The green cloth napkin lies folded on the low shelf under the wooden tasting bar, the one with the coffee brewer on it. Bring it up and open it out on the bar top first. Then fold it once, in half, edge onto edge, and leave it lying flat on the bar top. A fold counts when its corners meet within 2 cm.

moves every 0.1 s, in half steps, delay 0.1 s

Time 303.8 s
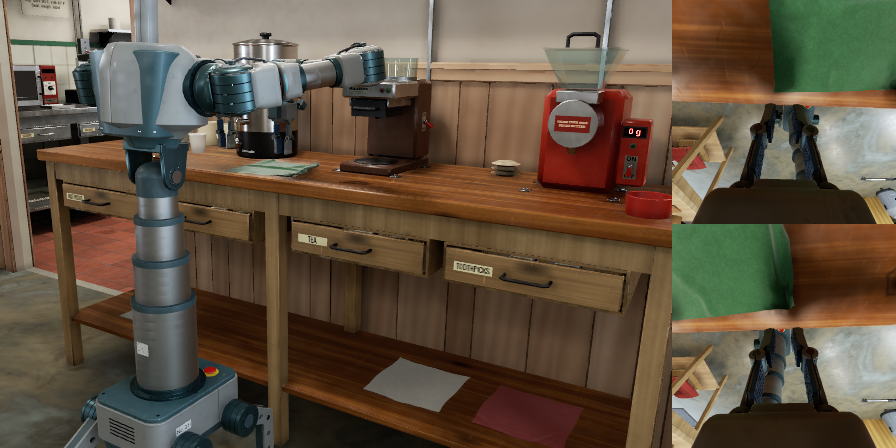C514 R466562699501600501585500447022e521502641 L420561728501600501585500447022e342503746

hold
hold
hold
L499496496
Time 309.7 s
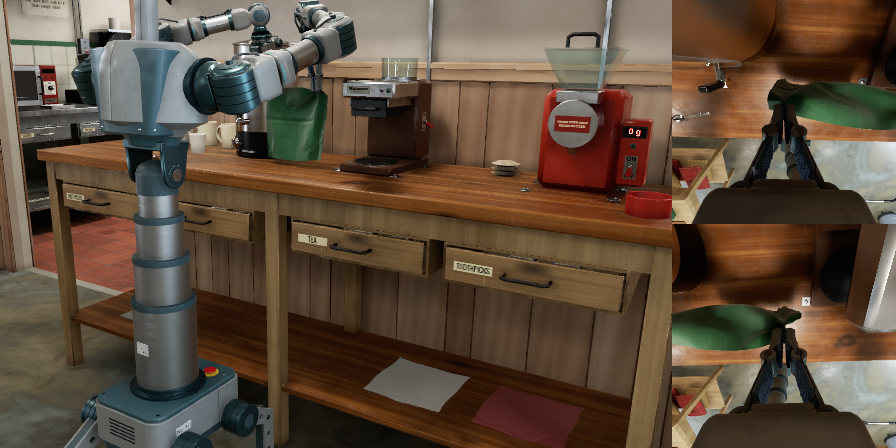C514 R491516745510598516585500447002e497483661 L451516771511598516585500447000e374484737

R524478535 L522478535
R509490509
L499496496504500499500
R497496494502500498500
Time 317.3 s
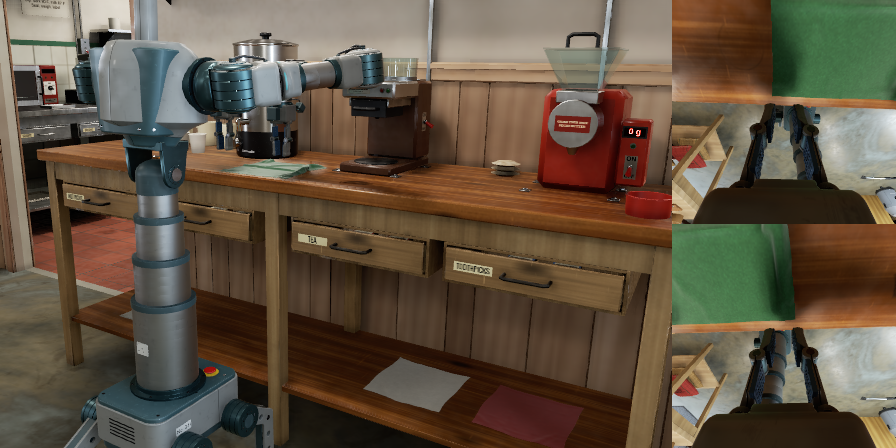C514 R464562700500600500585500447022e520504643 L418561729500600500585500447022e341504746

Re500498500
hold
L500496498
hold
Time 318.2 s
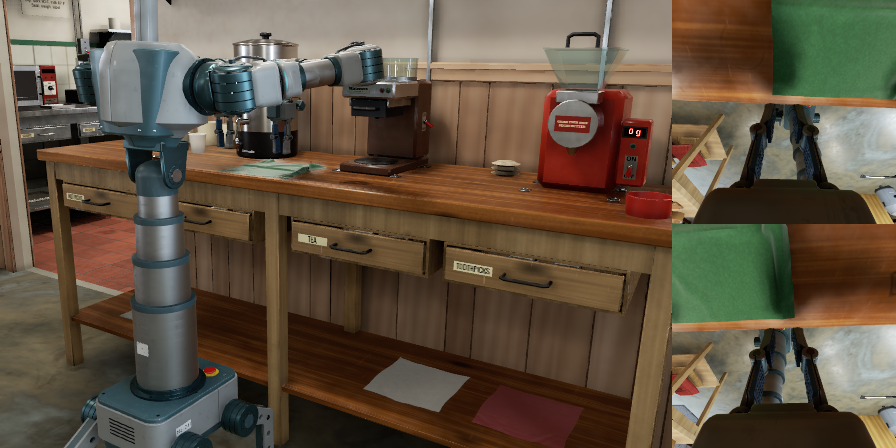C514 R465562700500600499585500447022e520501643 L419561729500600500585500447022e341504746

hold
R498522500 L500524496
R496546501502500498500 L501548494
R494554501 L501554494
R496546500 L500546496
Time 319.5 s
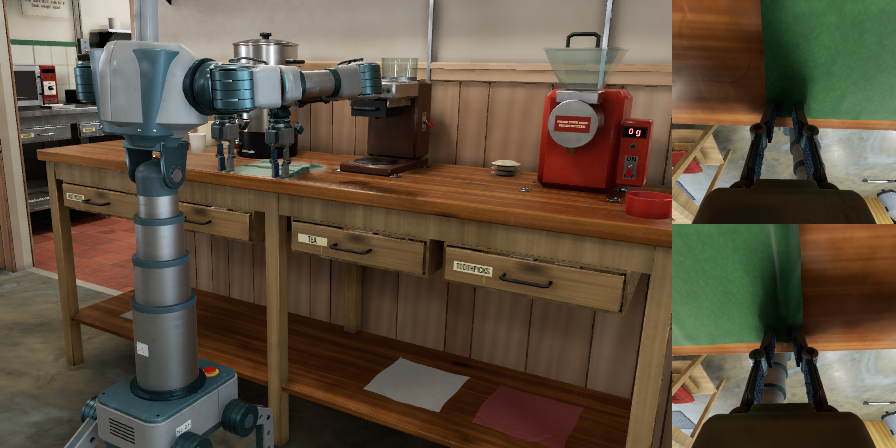C514 R463580701501600500585500447022e519511645 L419579728500600500585500447022e342513746

hold
R498502498500500500494 L500502498500498500494
R498502500500498500490 L502502496500498500490
R496502500500500500500
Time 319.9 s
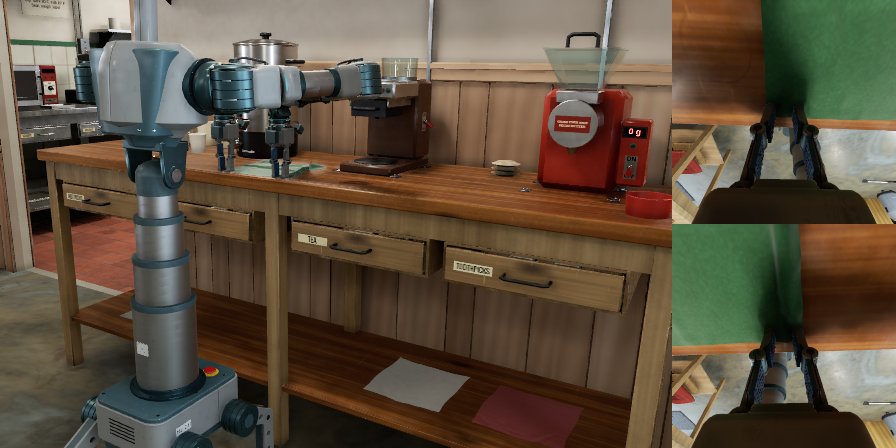C514 R463580701501600501585500448016e519511646 L419579728500600500585500448015e343512746

R496502500500502500495 L500502496500502500495
R496502500500500500500 L502502496500500500500
R498500500500498500495 L502502496
R498500500 L502502496500500500495
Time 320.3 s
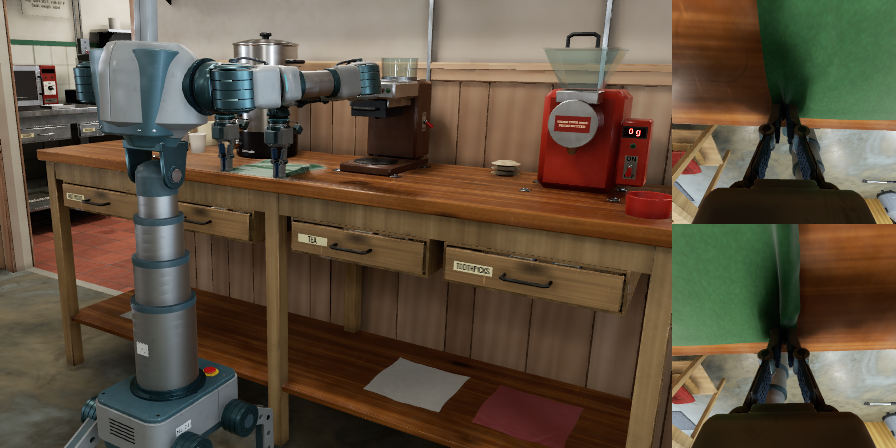C514 R463580702501600501585500448004e519511646 L420579728500600500585500448006e343513747

R498500500500502500500
hold
R498500498500498500500
R498500498500498500500
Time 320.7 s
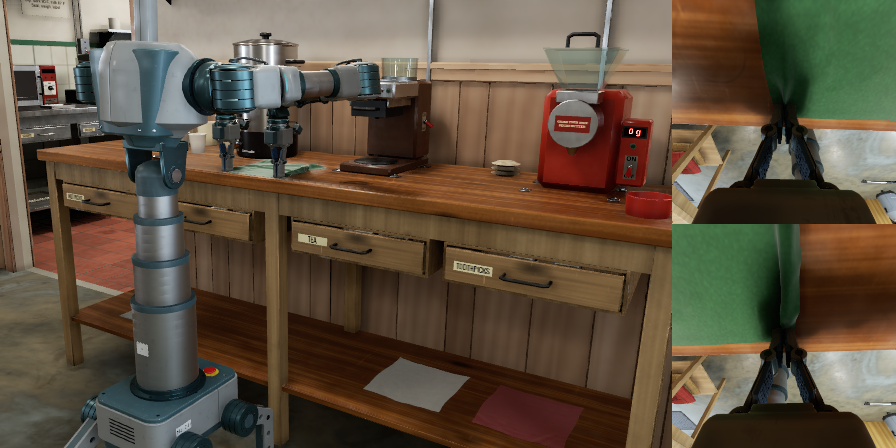C514 R462580702500600501585500447002e518511646 L420580727500600500585500448002e344513747

R500498498500502500500 L500498498
R500482500 L502482500
R502464502 L504464502
R502454502 L504454502
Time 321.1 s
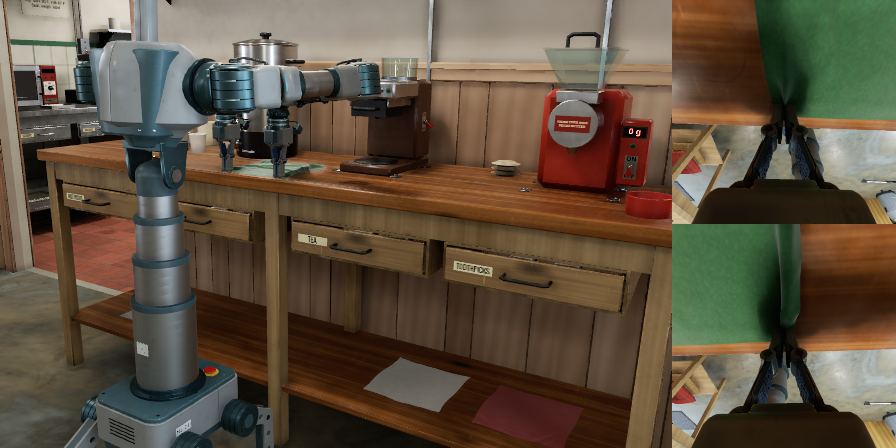C514 R462579702500600501585500447002e518511646 L420578728500600500585500448002e344512747

R502456502 L502456500
R500472502e498482502 L502472500
L500490500
hold
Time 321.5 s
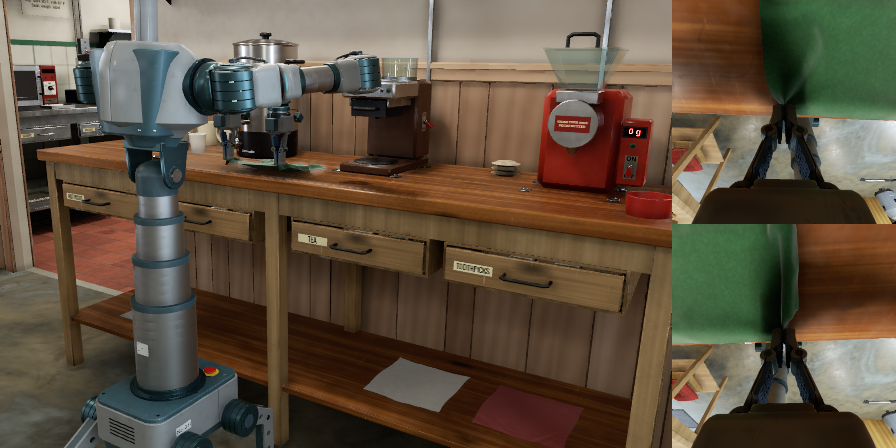C514 R463571703500600501585500447002e518506646 L421570729500600500585500448002e344509746

hold
hold
hold
R499458496 L499458496
R499418494 L499418496500502500500e501456494
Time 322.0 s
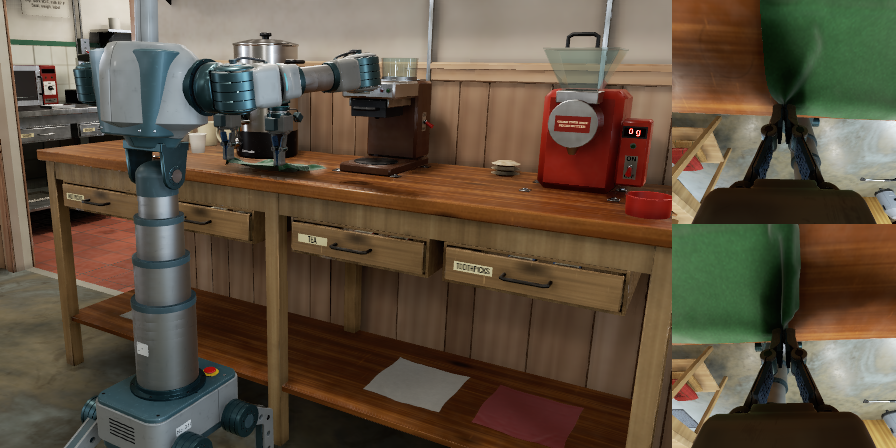C514 R463570703500600500585500447002e518504646 L421570728500600500585500448002e343507746

R497402492 L497402494
R495406491 L497406492
R497412494 L499412494
R497414496 L500414496
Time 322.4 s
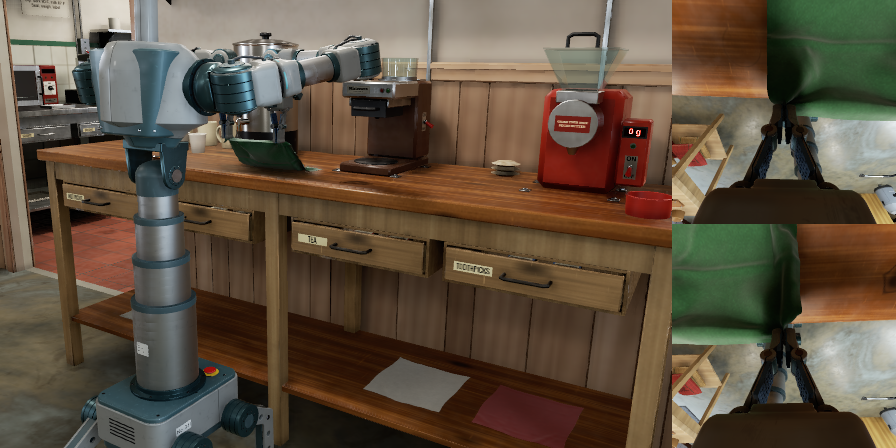C514 R462549702500600501585500447002e517495644 L421549728501600500585500447002e343497745

R497412494498502500500e488454497 L499410496
R497408492 L497406494
R497406494500500500500 L497408492
R497414494 L499414494
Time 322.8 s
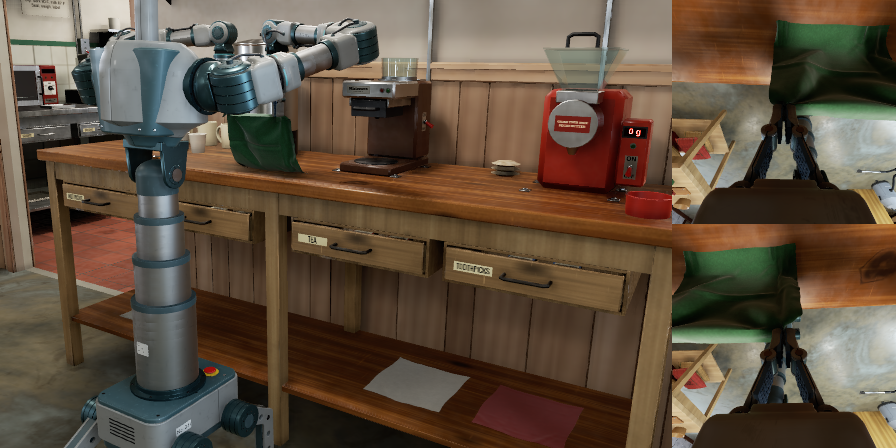C514 R462530701500600500584500446002e515485642 L420529727501600500585500447002e343488742

R497432496 L499432496
R500454498 L500454498e507476491
R508488513 L509486511
R519516529 L519514529
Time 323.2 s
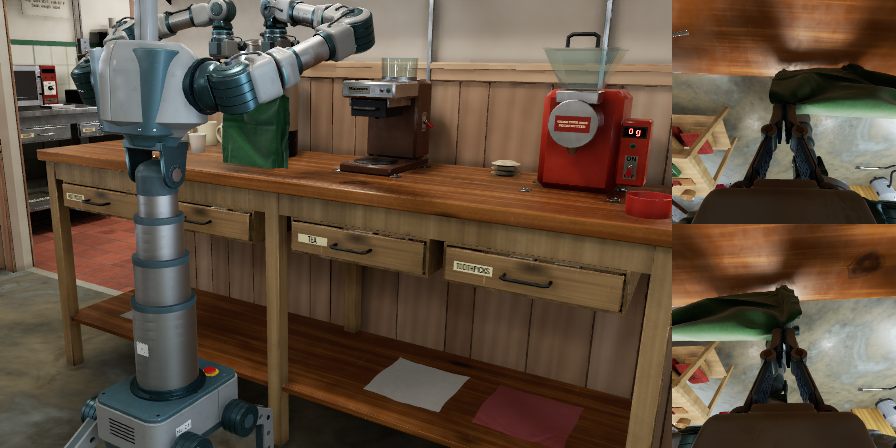C514 R462518701500600501584500446002e513481642 L420517727500600500585500447002e344483741

R531536544e498520518 L531538544
R537546555e498524520 L537548555
R537550555 L536552555
R534552551 L534554551
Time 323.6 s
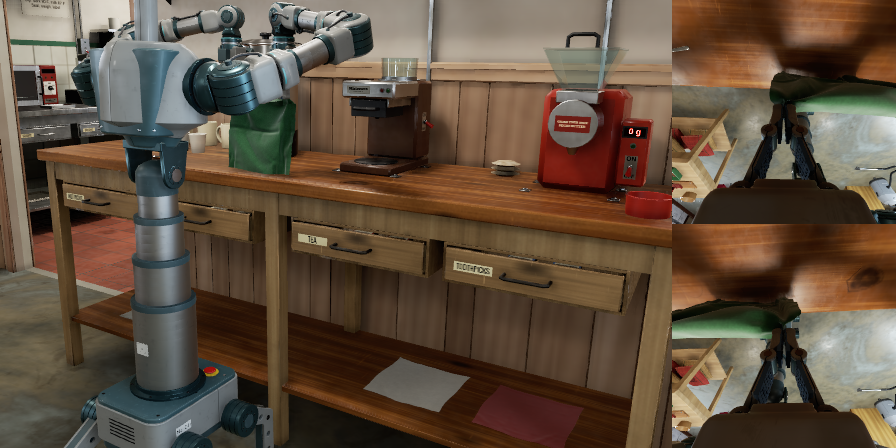C514 R468526712500600499584500446002e512486647 L427526738499600499585500447002e350489743

R532556548 L532556548
R532560548 L532560550
R534562551 L534562553e532530504
R534564551 L534562551
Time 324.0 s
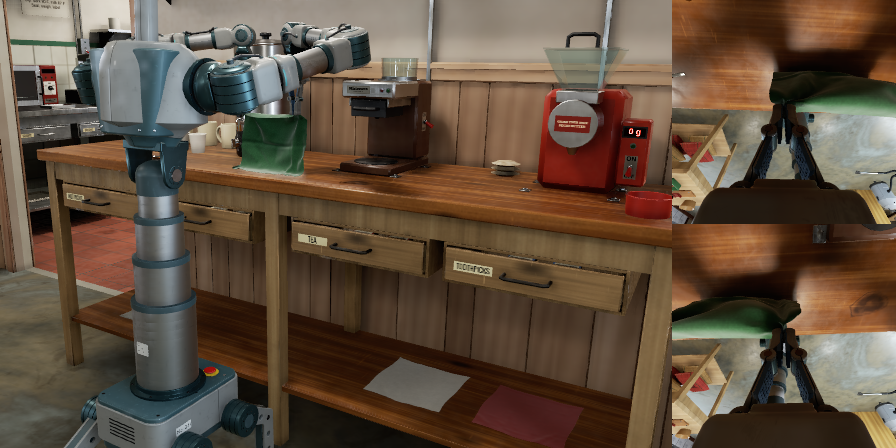C514 R476539723500600499584500446002e511494653 L434539749499600499585500447002e356496744

R529560542 L527560542
R522556531 L519558529
R507548511 L507550511
R495544491 L497542492
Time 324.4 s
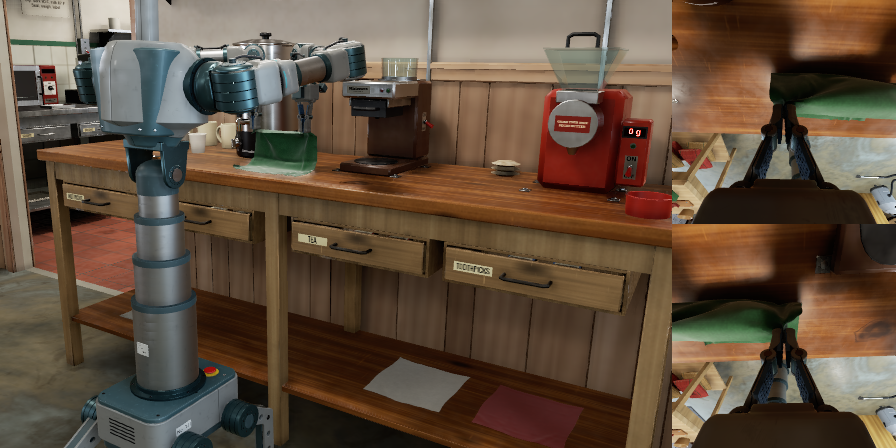C514 R481553732500600500584500447002e509501657 L440553758500600499585500447002e361502745

R485538476 L485536476
R478532465 L476534463
R466530447 L466528449e471506506
R461524441e519506478 L461524441
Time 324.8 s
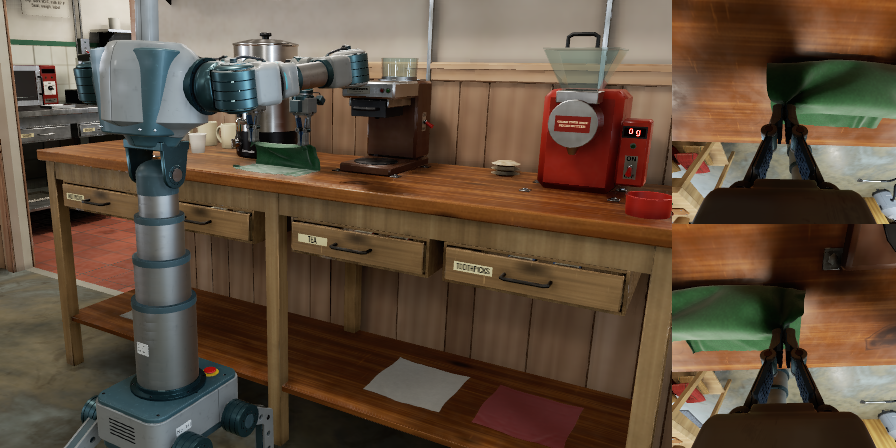C514 R478561727501600501584500446002e513505653 L436561752500600501585500447002e355505746

R475512459 L475510459
L490500485
hold
L502498500
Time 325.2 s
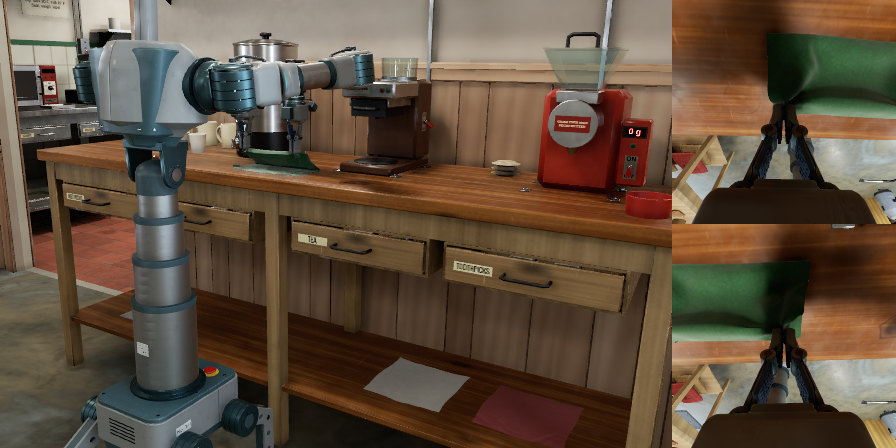C514 R474564720500600501585500447002e515504651 L432564745500600500585500447002e352505746

hold
hold
R499494496 L499494496
R499494496
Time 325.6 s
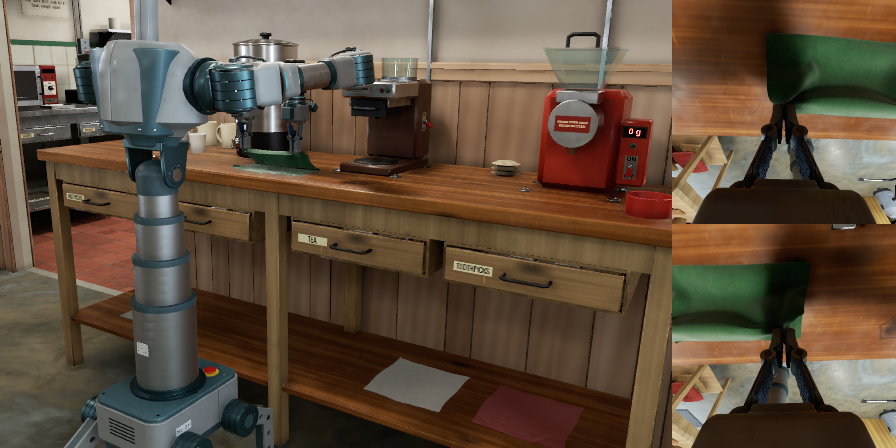C514 R474564720500600500585500447002e515504651 L432564745500600500585500447002e352505746

hold
hold
R494522485 L496522485500502500500
R489546474500502500500 L491546475
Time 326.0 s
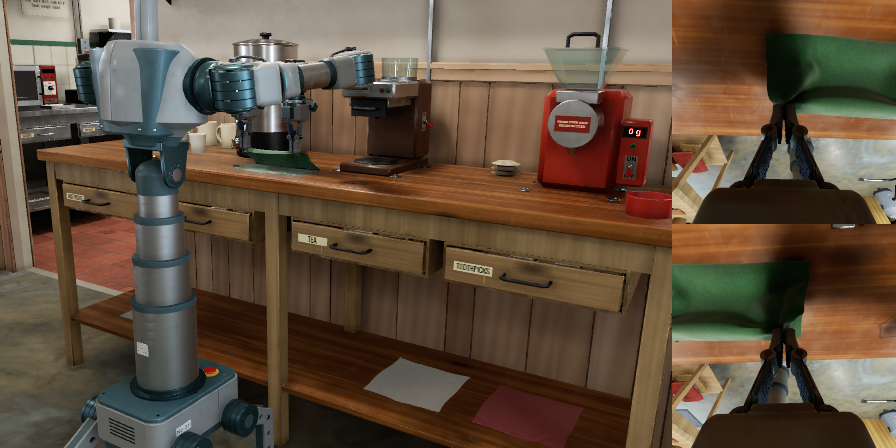C514 R473564719500600501584500446002e515504651 L432564745500600500585500447002e352505746

R489548472 L491548475500502500500
R491538475500502500500 L493538479
R491530479 L492530481
R492524483 L490522483
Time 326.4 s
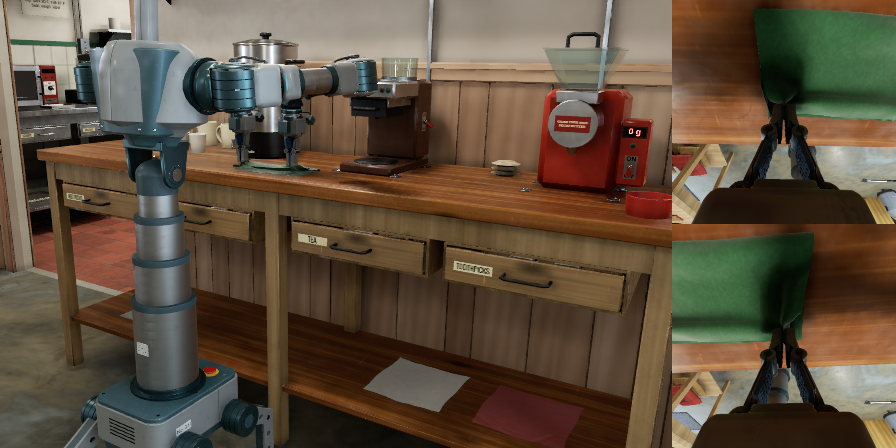C514 R471575714501600500584500445002e517509649 L430575740500600500584500446002e351510746

R492516487 L492516487
R491510489 L493510489
R495504493 L495504493
hold
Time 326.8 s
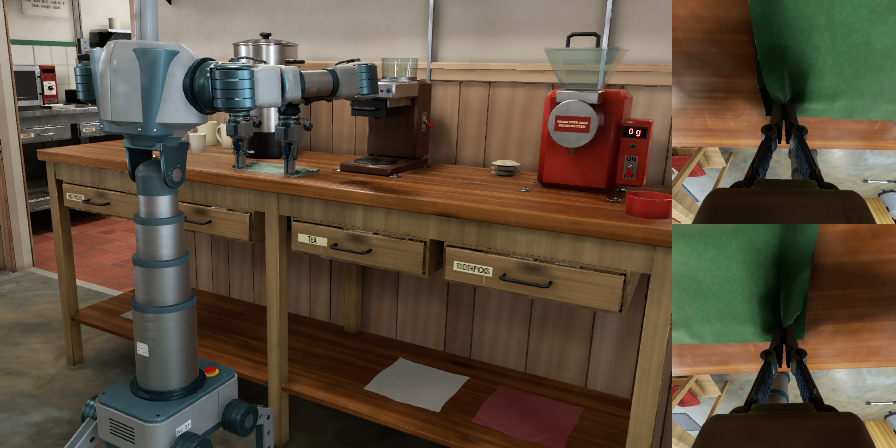C514 R470579712501600500584500445002e517511648 L429579738500600500584500446002e350513747

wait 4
R500498498
L498498500
hold
R498498498
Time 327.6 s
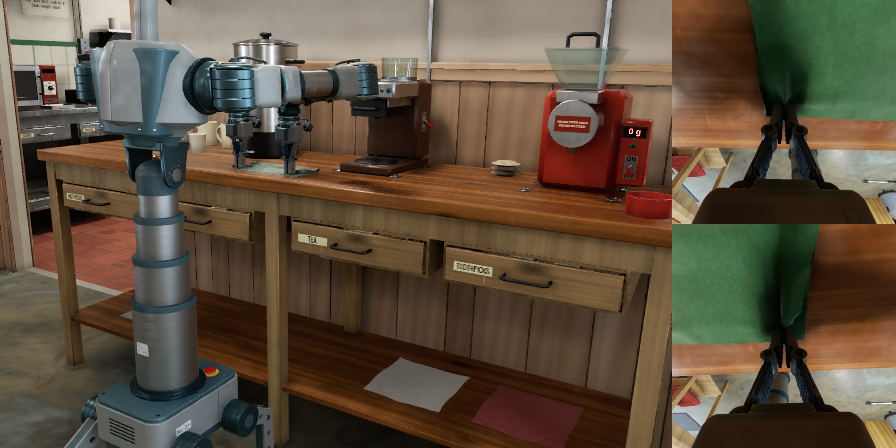C514 R470579712500600500584500445002e517511648 L429579738500600500584500446002e350513747

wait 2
R500498498500500500514 L498498498500500500514
R502498496500500500517 L498498500500500500517
R503498494 L496498500
R503498494500500500518 L496496500500500500512
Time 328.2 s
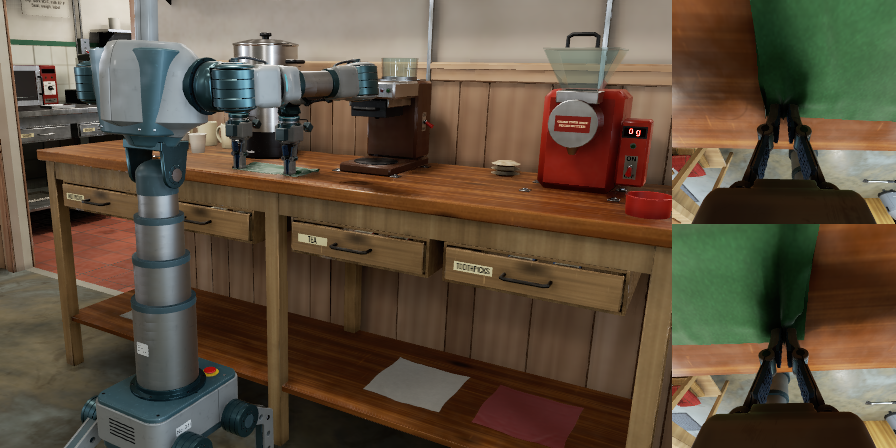C514 R470579711500600500584500445017e517512648 L428579738500600500584500446019e349513747

R502496496 L496496500
R502494496 L496494501
R502480496 L496480500
R500464496 L498462498
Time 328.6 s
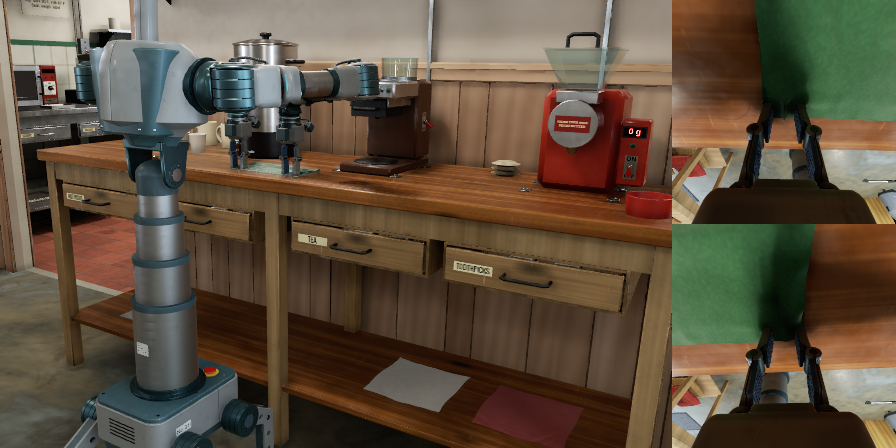C514 R471578711500600500584500445028e518511647 L427578739500600500584500446028e348512747

R498452498 L500452496
R500446496500500500516 L499448496500500500516
R501442490 L492442497
R504436484500498500532 L484436498500500500532
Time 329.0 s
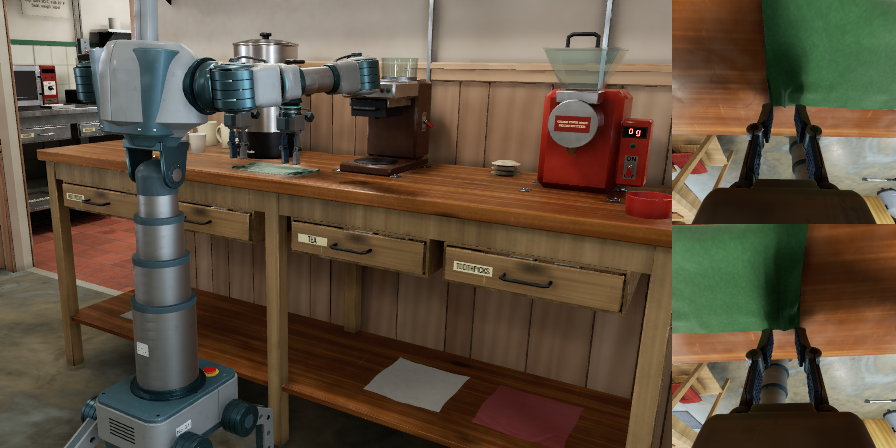C514 R471568710500600500584500445030e518506646 L427568739500600500584500446031e347507746

R507430475e507462479 L472430495500498500500e480464496
R510430467500498500500 L466430496
R505454476 L478454495
R501484490 L492484497
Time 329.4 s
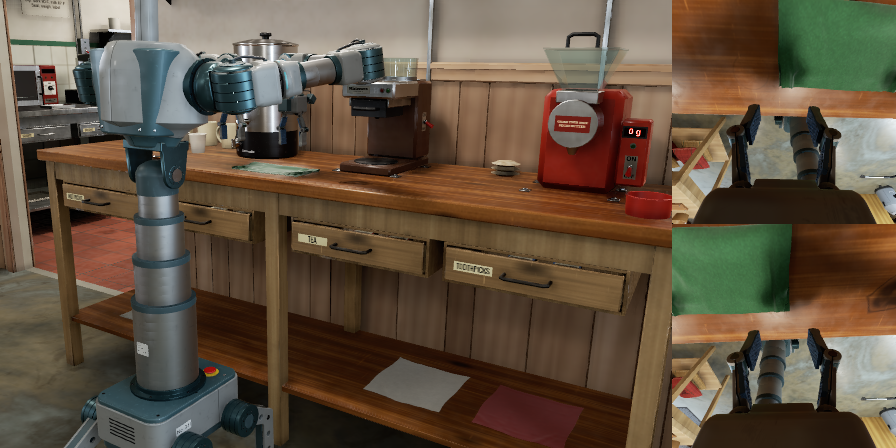C514 R473554705500600501584500446060e520499640 L421554738501600500585499447060e341501745

L500498500500500502500
hold
hold
hold
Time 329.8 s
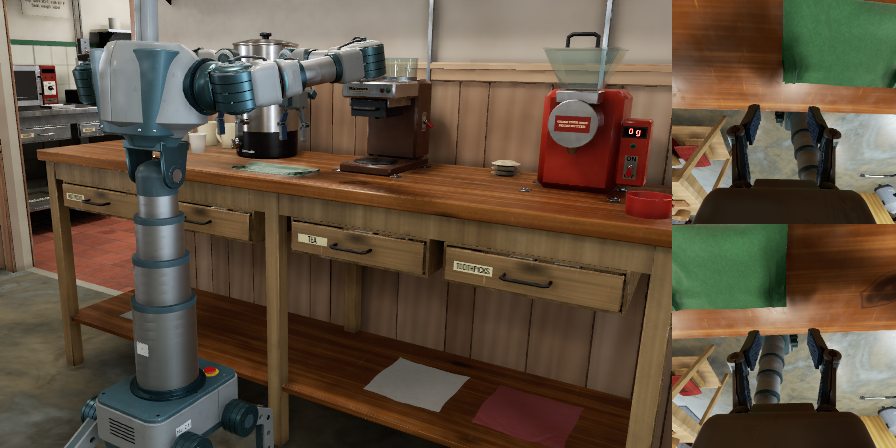C514 R473554705500600500584500446060e520499640 L421554738500600500585500447060e342501745

L499496496
hold
hold
hold
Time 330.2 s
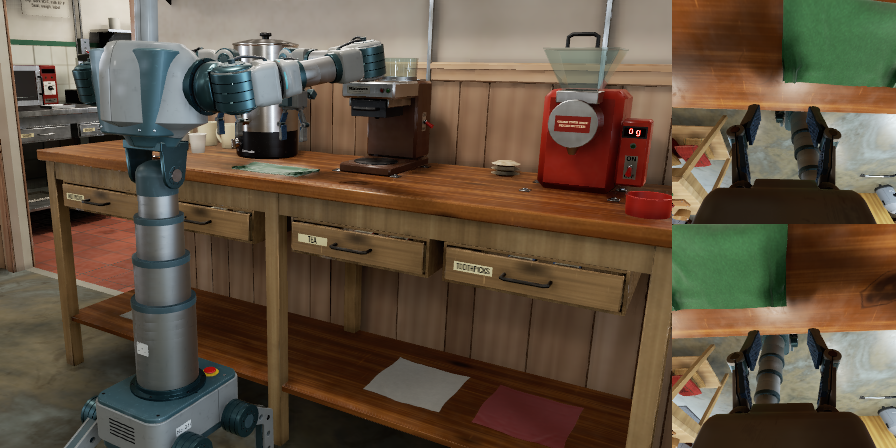C514 R473554705500600500584500446060e520499640 L421553738500600500585500447060e342501745

R495526511500500500486
R491554525500500500472
R493564527
R493558523500498500474
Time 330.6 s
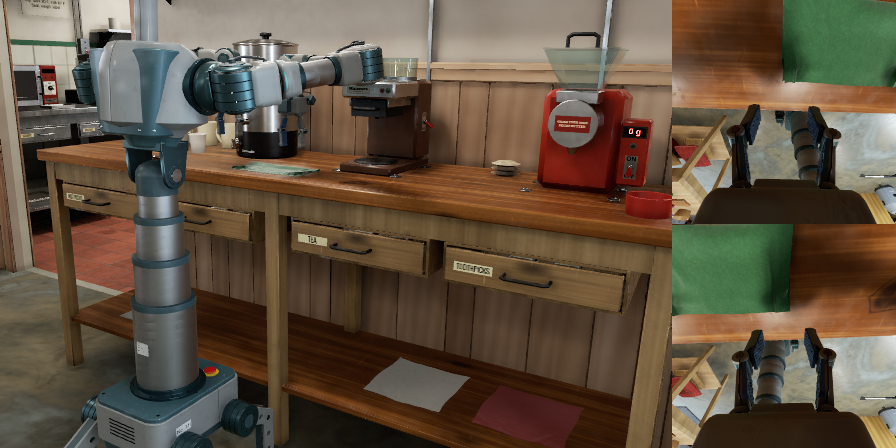C514 R472562709500600500584500446036e519504645 L421553738500600500585500447060e342501745

R494548513
R495540507
R500536502
R500530500
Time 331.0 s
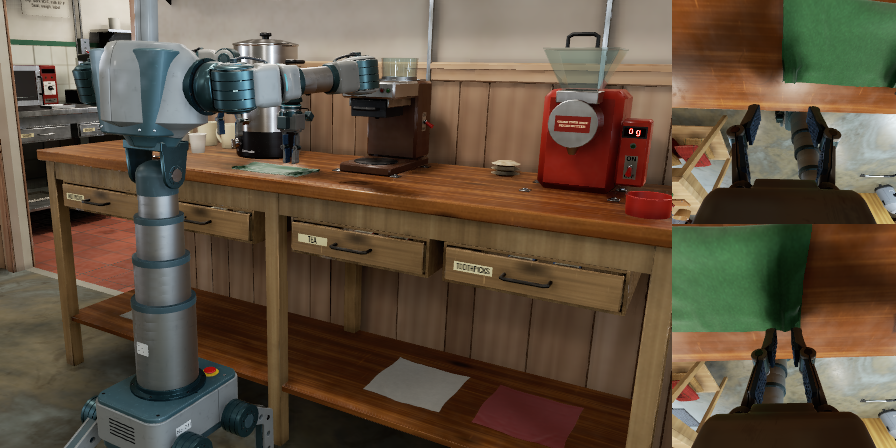C514 R471573712500600499585500447019e517509648 L421553738500600500585500447060e342501745

R500526498
R498520498500500500493
hold
R496500500502498500494
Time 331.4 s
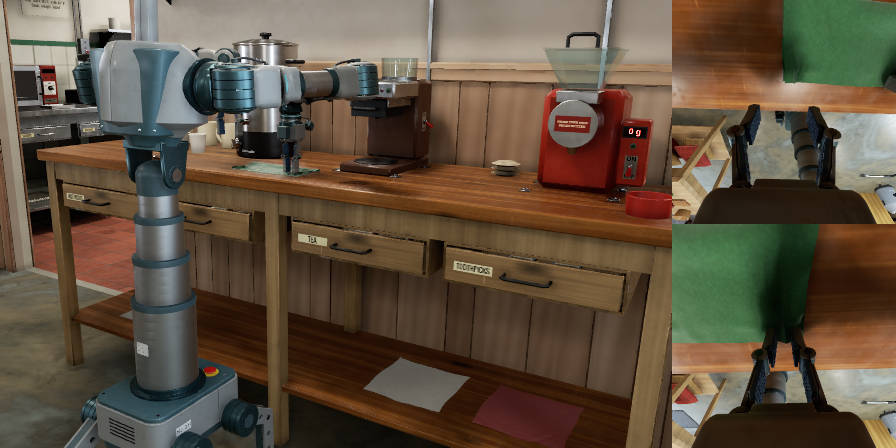C514 R471578712500600499585500447012e517512648 L421553738500600500585500447060e342501745

R496498500
R496498500500502500493
R494498501500502500500
R494498501500498500500
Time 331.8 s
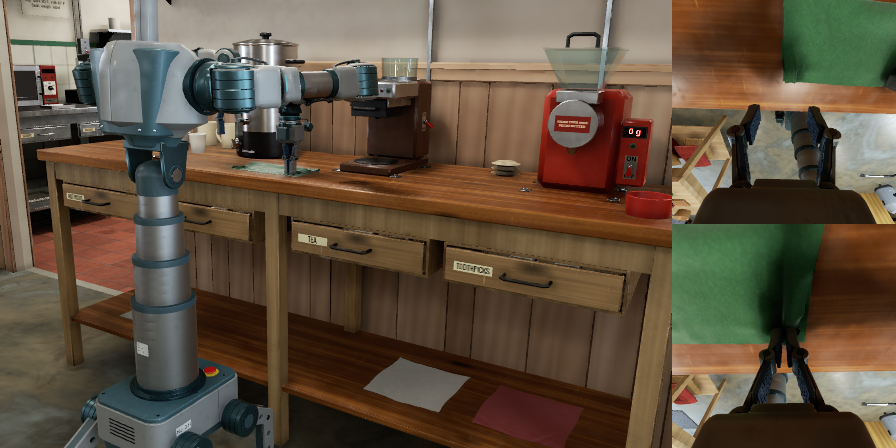C514 R470579713500600500585500447002e517512649 L421553738500600500585500447060e342501745

hold
R500496498500502500500
hold
R500496496500498500500
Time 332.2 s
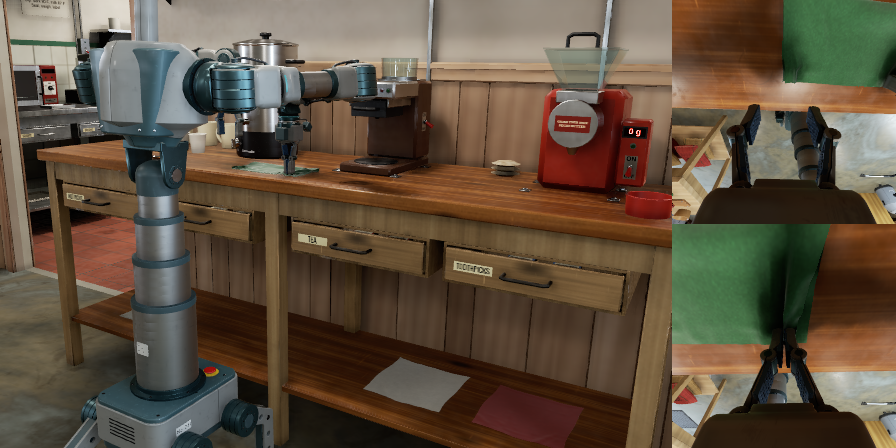C514 R469579713500600500585500447002e516512649 L421553738500600500585500447060e342501745

R500488496
R500478496e498484502
R500474496
R500476496
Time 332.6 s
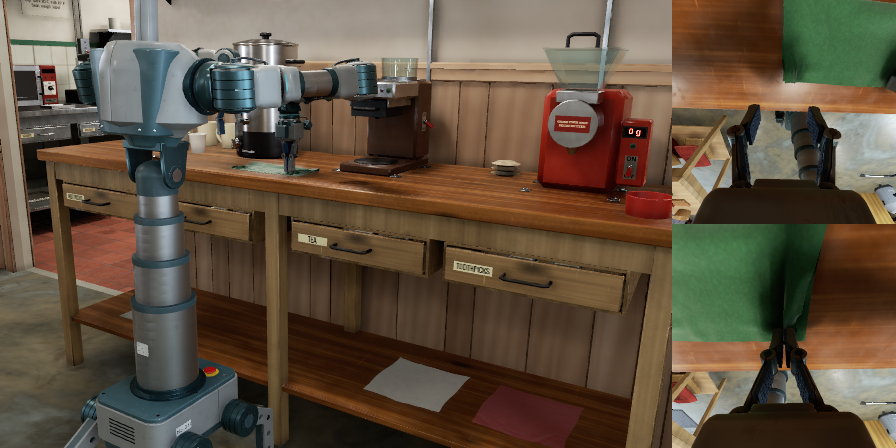C514 R470576713500600500585500448002e517509649 L421553738500600500585500447060e342501745

hold
R500494498
hold
hold
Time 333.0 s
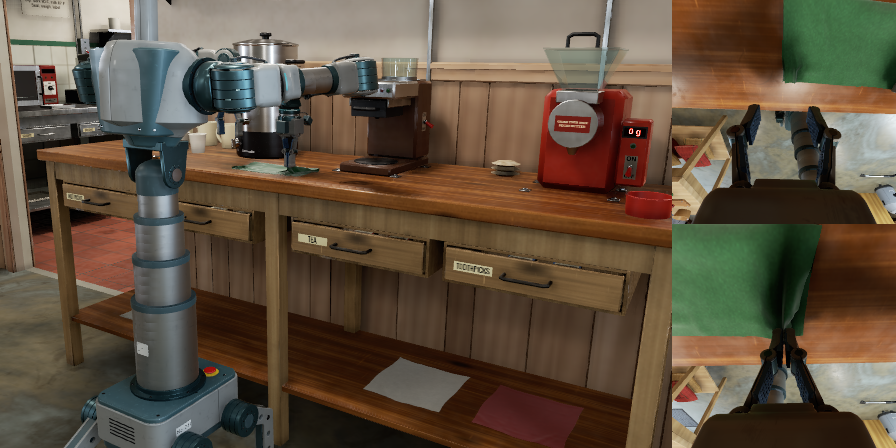C514 R470574713500600500585500448002e517508649 L421553738500600500585500447060e342501745

R498498498494500487500
R496498500485502474500
R496498501483502472500
R496500500483500474500
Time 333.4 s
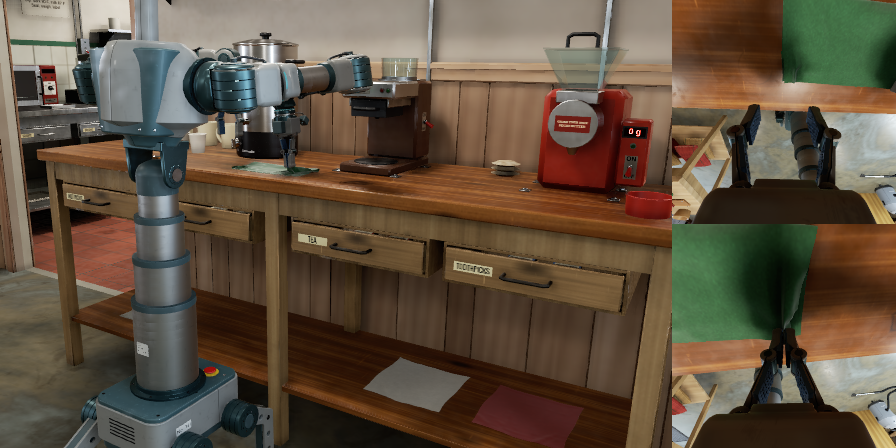C514 R469574713514599491584483448001e511506656 L421553738500600500585500447060e342501745

R496502498485500476500
R496502498488502480500
R498502498492502485500
R500502498494500487500
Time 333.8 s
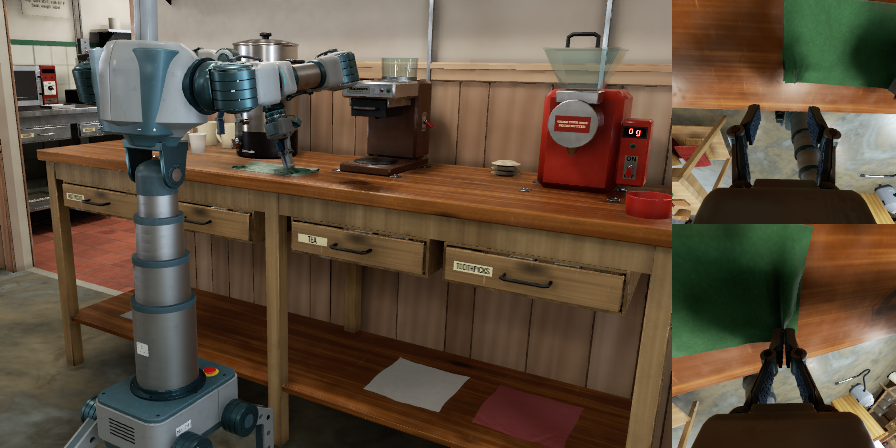C514 R469575713527595483580467450001e505505662 L421553738500600500585500447060e342501745

R500504496493500489500
R500506496495500491500
R500510496497500494500
R502510496497500496514
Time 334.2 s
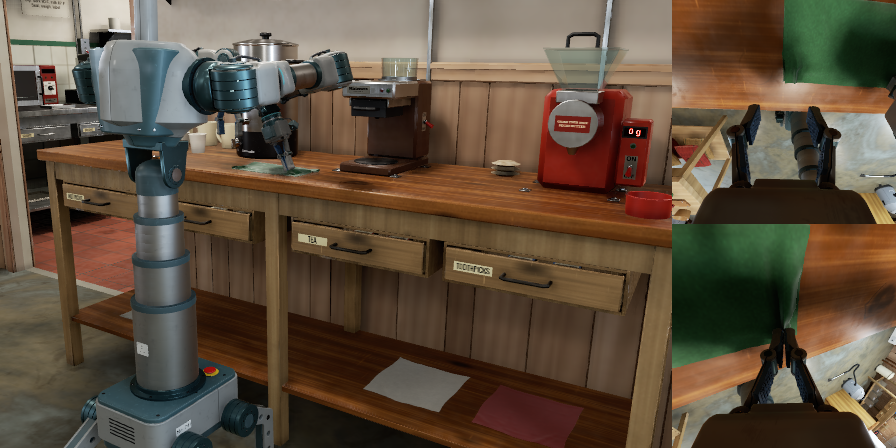C514 R469577713535591478577459451001e500506666 L421553738500600500585500447060e342501745

R502504496498500498507
R502496496500500500512
R503492494
R505492495500500500513
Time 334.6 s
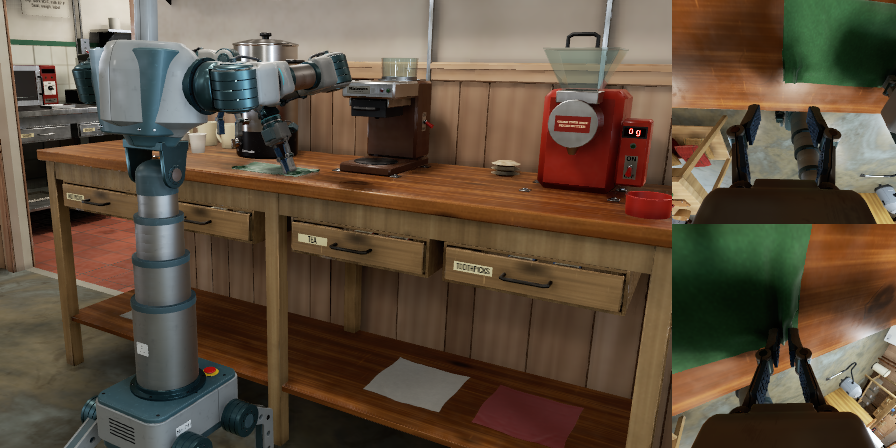C514 R469577713536590477577457452016e500506666 L421553738500600500585500447060e342501745

R505492495
hold
hold
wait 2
R500480498505500507500
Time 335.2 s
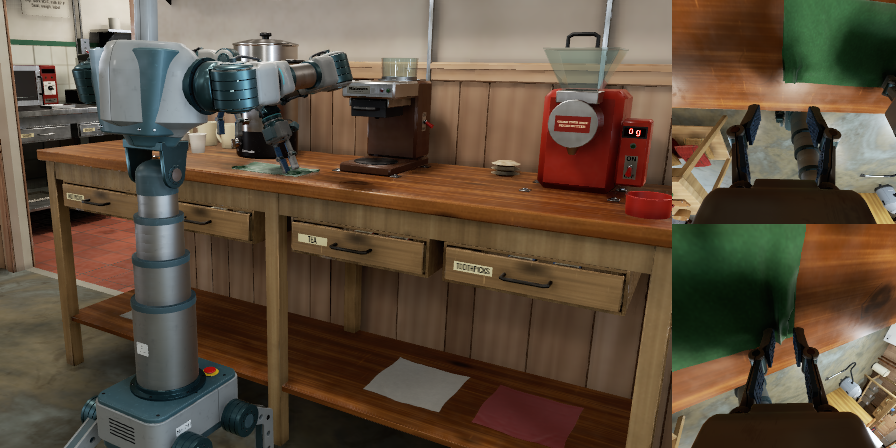C514 R470577712536590477577457452024e500506666 L421553738500600500585500447060e342501745

R500464498508500513500
R500456496510500515500
R499458496512500516512
R501458494512500518500
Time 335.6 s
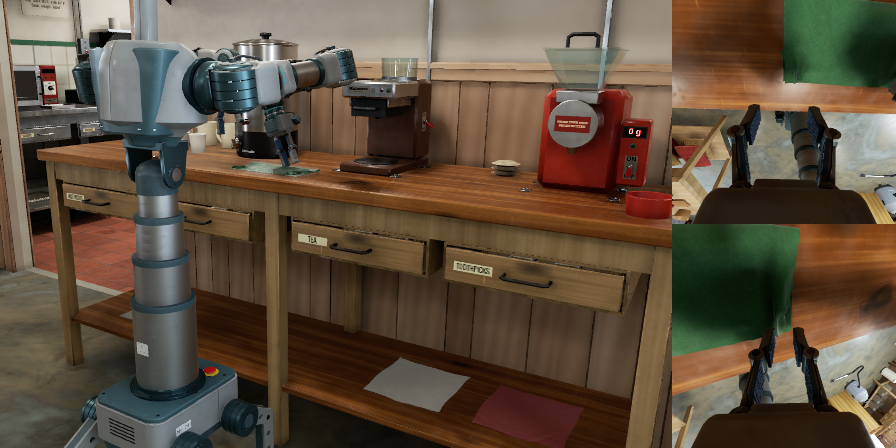C514 R470570712528595483580468450024e506502660 L421553738500600500585500447060e342501745

R503456490512500520524
R506456483512500520500
R511456473513500522514
R514454467515500524500
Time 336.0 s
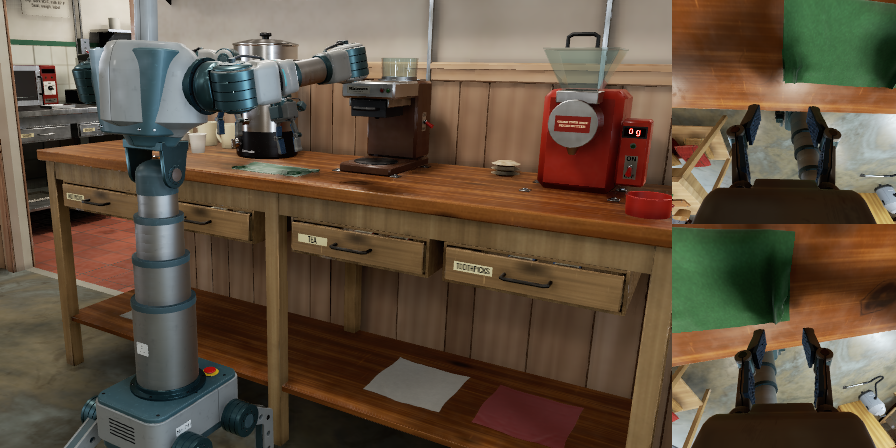C514 R470561710513599492584484448050e515500650 L421553738500600500585500447060e342501745

R514456467513500522500
R509472479508500513500
R503490492
hold
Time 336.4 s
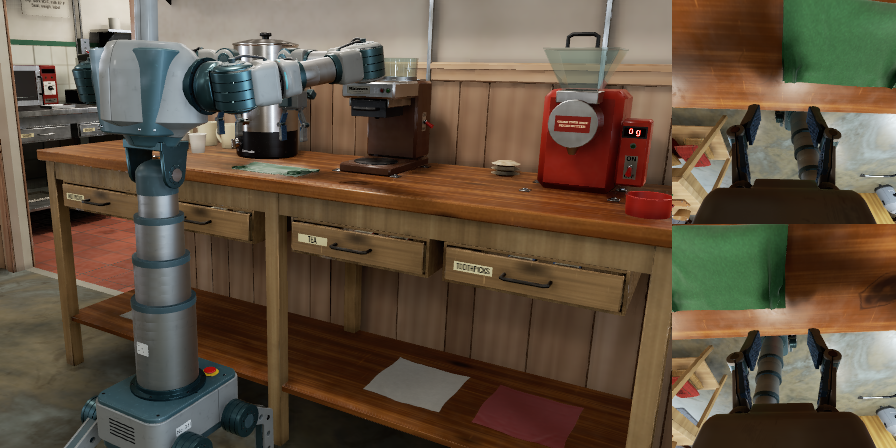C514 R473554705500600501585500447060e520500640 L421553738500600500585500447060e342501745

hold
R498496498
hold
hold
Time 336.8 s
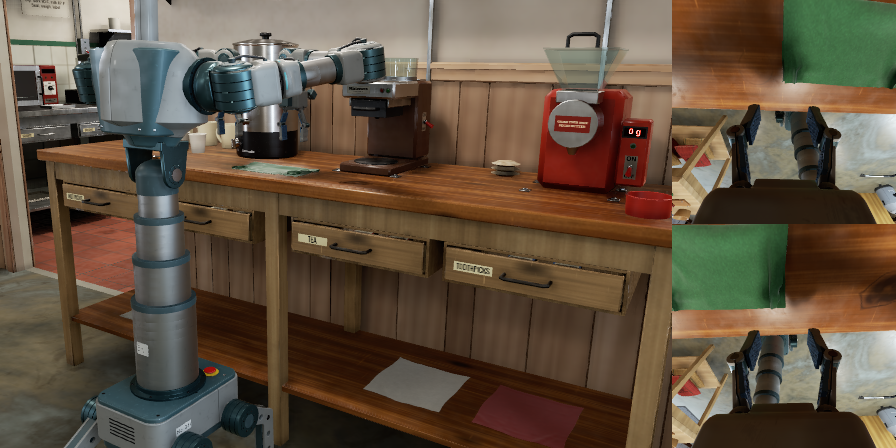C514 R473554705500600500585500447060e520500641 L421553738500600500585500447060e342501745

hold
hold
R496518503500500500491
R491538511500500500482e494518517
R490546513e491520521
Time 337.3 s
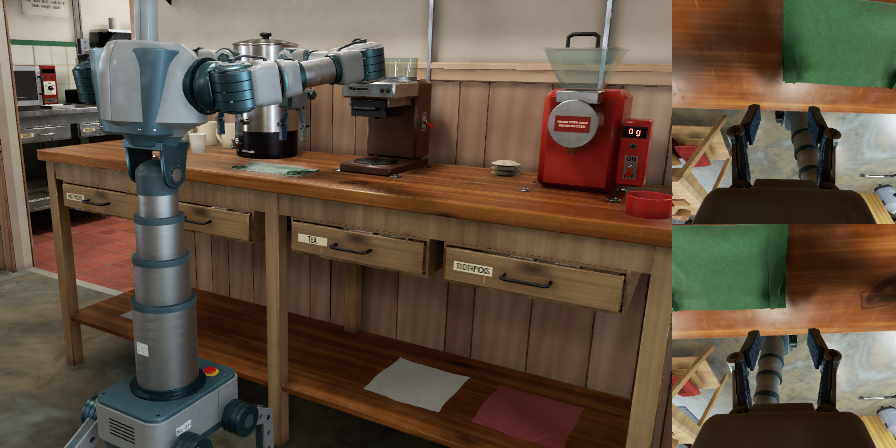C514 R473555706501600500585500447060e520500641 L421553738500600500585500447060e342501745

R492546515500500500473e491522521
R490546513e494522519
R490544513502500502473
R490546513
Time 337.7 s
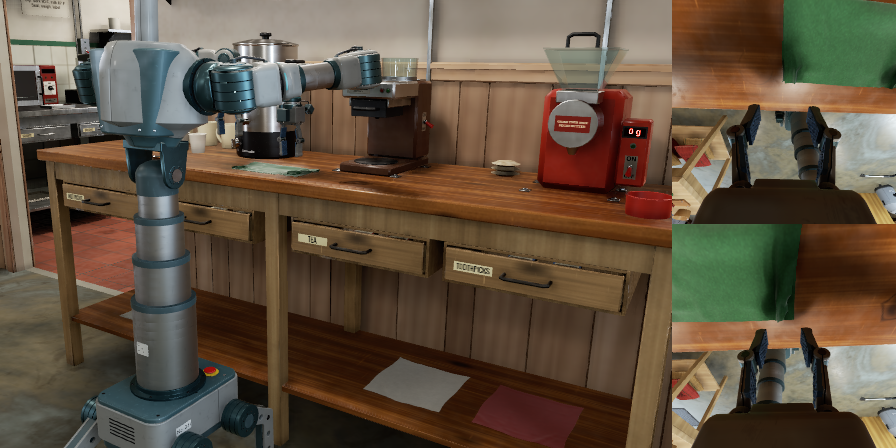C514 R470568709500600499585499447030e518506646 L421553738500600500585500447060e342501745

R492544513
R493534507
R494522501
R492512501
